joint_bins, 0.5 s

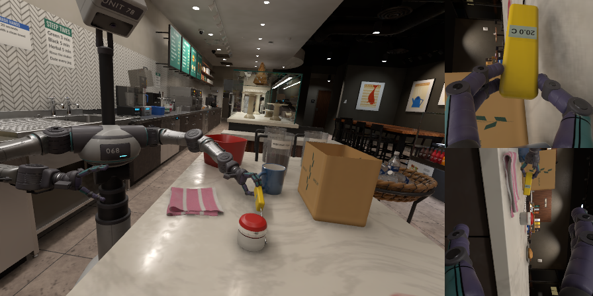R joints 76 66 96 116 -23 -12 -76, 379 -86 921, 46 88 -10, 5 9 99, 83, tips 0 -50 96, 8 49 97, -8 49 97. L joints 98 34 59 44 2 3 -67, 616 299 917, 98 -4 -21, -21 0 -98, 26, tips 0 19 96, 8 -18 96, -8 -18 95. Torso joints 199. Camera 1007 -164 1176, -76 61 -22, 61 79 8

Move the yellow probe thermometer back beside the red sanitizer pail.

128 128 128 128 128 128 128 255 128 128 128 128 128 128 128 128 128 146 114 87 114 143 100 142 33 128 128 128 128 128 128 128 128 128 128
